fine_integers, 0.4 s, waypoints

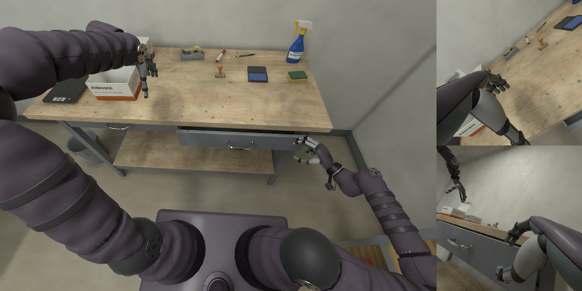R 484 -329 100, 49 69 -53, 60 17 78, 54, tips 15 8 140, 24 77 141, 6 77 140, -9 32 70, -22 31 63. L 622 312 329, 0 0 -100, -100 0 0, 114, tips 15 24 137, 21 -109 141, 4 -109 141, -13 -110 136, -28 -111 118. Camera 42 3 790, 55 3 -84, 6 -100 0
48387,-32860,9950,13013,23158,14725,5387,1484,777,13960,2373,7665,14093,612,7663,14043,-886,3203,6985,-2248,3131,6261,62219,31208,32890,22206,-22203,-31,11420,1504,2438,13741,2106,-10923,14063,400,-10932,14050,-1255,-11000,13594,-2808,-11108,11815

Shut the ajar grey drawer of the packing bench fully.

48043,-34601,1411,10321,23869,11664,8305,1471,-1081,13982,2372,9448,14107,614,9479,14055,-847,3244,6920,-2249,3130,6270,62256,31169,32888,22208,-22208,-12,11420,1504,2438,13741,2106,-10923,14063,400,-10932,14050,-1255,-11000,13594,-2808,-11108,11814
